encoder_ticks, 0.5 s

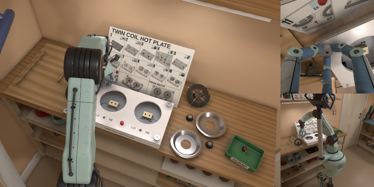R joints -19 30 91 -3 51 166, 499 178 75, 1 0 -100, -82 -57 -1, 22, tips 0 -19 145, 16 9 145, -16 9 145. Torso joints 275. Base. Camera -177 -218 1030, 57 17 -80, 35 -94 5
1829,2391,3083,2011,2629,3939,22,0,-19,145,16,9,145,-16,9,145,275,0,0,2048

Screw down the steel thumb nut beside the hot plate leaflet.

1830,2391,3080,2013,2633,3696,30,0,-24,145,20,10,145,-21,11,146,275,0,0,2048
